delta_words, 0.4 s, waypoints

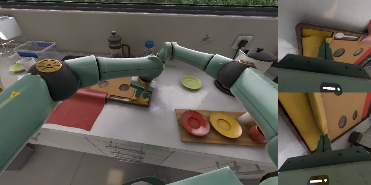R 42 409 539, -53 82 20, -81 -56 17, 2. L -8 417 360, -26 95 15, -94 -29 20, 2. Base. Head -12 48. Camera 454, 0 74 67, 100 0 0

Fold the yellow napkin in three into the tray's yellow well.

R right 14 down 7 near 3 tipaway 1 tipleft 2 close 1 L right 10 down 2 near 2 tipaway 1 tipleft 5 close 2 B500500500 E501500
